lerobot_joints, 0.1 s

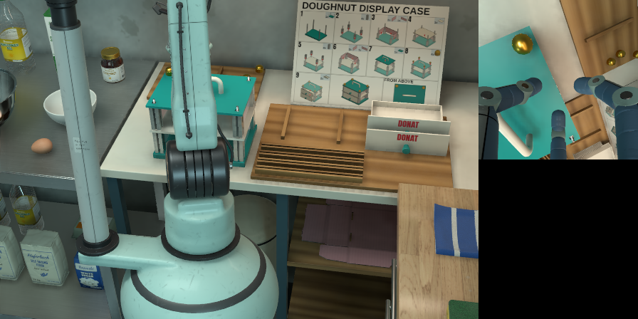R joints -18 12 99 -10 50 77, 493 130 230, 22 -3 -97, 58 -80 16, 43, tips 0 -30 146, 26 14 146, -26 15 146. Torso joints 280. Base. Camera -1022 -283 1088, 77 15 -61, 17 -99 -3
{"j1.pos": -17.9, "j2.pos": 12.1, "j3.pos": 99.1, "j4.pos": -10.4, "j5.pos": 50.3, "j6.pos": 76.6, "grip.pos": 30, "thumb_x.pos": 0.0, "thumb_y.pos": -29.7, "thumb_z.pos": 146.3, "index_x.pos": 25.7, "index_y.pos": 14.1, "index_z.pos": 146.1, "middle_x.pos": -25.7, "middle_y.pos": 15.1, "middle_z.pos": 146.5, "t1.pos": 280.0, "forward.pos": 0.0, "left.pos": 0.0, "turn_left.pos": 0.0}

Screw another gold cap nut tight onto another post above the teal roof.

{"j1.pos": -16.4, "j2.pos": 11.7, "j3.pos": 99.8, "j4.pos": -10.2, "j5.pos": 48.8, "j6.pos": 66.5, "grip.pos": 31, "thumb_x.pos": 0.0, "thumb_y.pos": -29.5, "thumb_z.pos": 146.2, "index_x.pos": 26.0, "index_y.pos": 14.4, "index_z.pos": 146.2, "middle_x.pos": -26.0, "middle_y.pos": 15.3, "middle_z.pos": 146.6, "t1.pos": 280.0, "forward.pos": 0.1, "left.pos": 0.0, "turn_left.pos": 0.0}
